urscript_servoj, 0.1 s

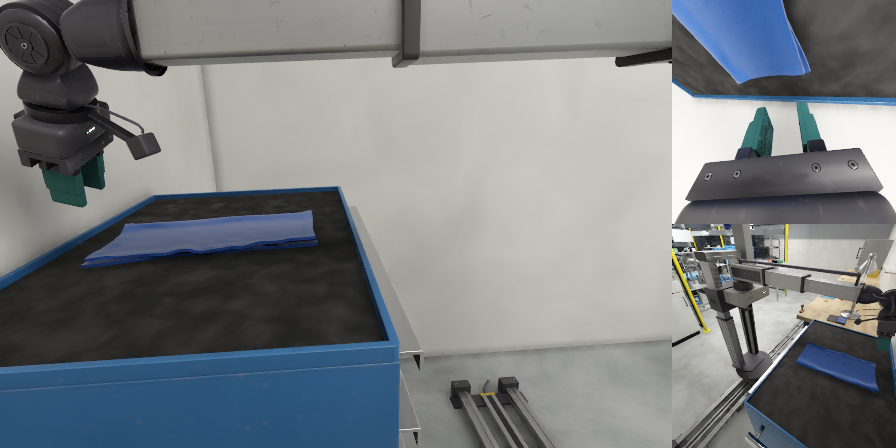R joints 4 232 231 -21 -74 4, 955 -129 1072, 24 -37 -90, 13 93 -34, 32. Torso joints 766. Base. Camera 651 382 1156, -5 -96 -29, -100 6 -4
servoj([0.0721, 0.232, 0.231, -0.3685, -1.2993, 0.0695])
rq_move(167)
set_torso([0.766])
set_base([0.000, 0.000, 0.0000])

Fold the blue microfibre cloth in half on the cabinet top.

servoj([0.0762, 0.225, 0.224, -0.3537, -1.3068, 0.0620])
rq_move(59)
set_base([0.000, 0.000, -0.0001])
